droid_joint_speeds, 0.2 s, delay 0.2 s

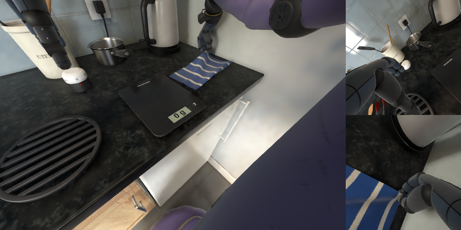R joints 53 28 3 44 4 -83 -14, 548 -550 31, -46 -16 -87, 88 -24 -41, 0, tips 17 40 102, 26 49 105, 7 49 105. L joints 98 6 -99 98 -124 84 -84, 475 -43 177, 0 0 -100, -100 0 0, 83, tips 17 11 104, 26 -92 107, 7 -92 107. Torso joints 432. Head -40 48. Camera 206 -52 249, 51 -43 -74, -64 -77 0

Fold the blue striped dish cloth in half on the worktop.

[-0.03, 0.00, 0.01, 0.02, 0.01, 0.01, 0.00, 1.00, 0.000, 0.000, 0.000, 0.000, 0.000, 0.000, 0.000, 0.000, 0.000, 0.00, 0.00, 0.00, 0.00, 0.00, 0.00, 0.00, 0.00, 0.000, 0.000, 0.000, 0.000, 0.000, 0.000, 0.000, 0.000, 0.000, 0.000, 0.00, 0.00]
